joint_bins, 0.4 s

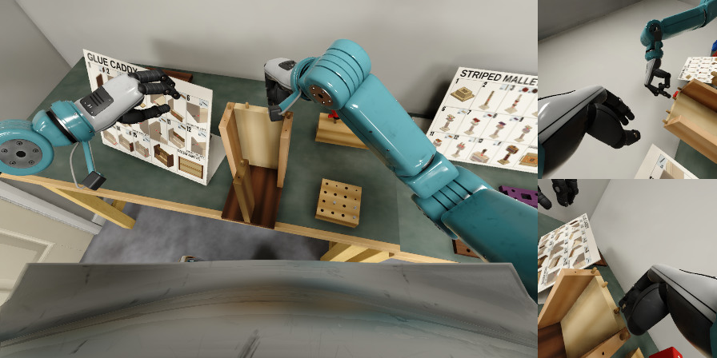R joints 42 15 -46 112 19 -80 34, 492 -8 1097, 18 16 -97, 89 39 23, 0, tips 21 45 80, 17 49 125, 6 44 74. L joints 65 81 -90 128 -87 -14 143, 437 194 1153, 64 -42 -65, -33 62 -72, 21, tips 15 -29 124, 21 -65 126, 4 -65 126. Torso joints 441. Base. Head 0 62. Camera 95 0 1478, 47 0 -88, 0 -100 0

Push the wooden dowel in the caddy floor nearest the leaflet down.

134 115 123 116 122 127 130 0 128 128 128 129 126 128 128 128 128 128 128 128 128 128 128 128 56 128 128 128 128 128 128 128 128 128 128 128 128 128 128 128
